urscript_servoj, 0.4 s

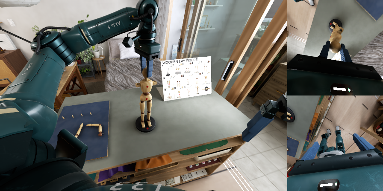R joints 94 37 -60 121 -69 116 -90, 326 -133 363, 0 0 -100, 0 -100 0, 110. L joints 106 48 -85 91 -78 106 -163, 480 259 353, 1 -1 -100, 46 89 -1, 33. Torso joints 491. Base. Head 31 38. Camera 102 44 571, 67 41 -62, 52 -86 0
servoj([1.6423, 0.6404, -1.0415, 2.1093, -1.2007, 2.0185, -1.5711]) # right
rq_move(0) # right
servoj([1.8566, 0.8442, -1.4831, 1.5798, -1.3671, 1.8571, -2.8485]) # left
rq_move(178) # left
set_torso([0.491])
set_base([0.000, 0.000, 0.0000])
set_head([0.5446, 0.6709])

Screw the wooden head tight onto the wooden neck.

servoj([1.8573, 0.8437, -1.4827, 1.5775, -1.3674, 1.8583, -2.8504]) # left
rq_move(255) # left
